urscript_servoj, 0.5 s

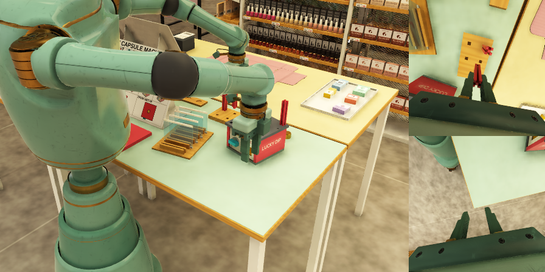R joints 99 24 -114 85 -106 81 -108, 507 -130 223, 0 0 -100, 61 80 0, 37. L joints 78 61 -99 74 110 -77 1, 477 464 136, 1 0 -100, 57 82 0, 16. Torso joints 416. Base. Camera 437 -1048 831, -5 85 -52, 100 5 0
servoj([1.7323, 0.4177, -1.9941, 1.4769, -1.8490, 1.4195, -1.8802]) # right
rq_move(170) # right
servoj([1.3638, 1.0603, -1.7347, 1.2944, 1.9255, -1.3462, 0.0205]) # left
rq_move(219) # left
set_torso([0.416])
set_base([0.000, 0.000, 0.0000])

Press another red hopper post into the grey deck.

servoj([1.4772, 1.0158, -1.7378, 1.6052, 1.9198, -1.5126, 0.3475]) # left
rq_move(255) # left
set_base([0.000, 0.000, -0.0005])
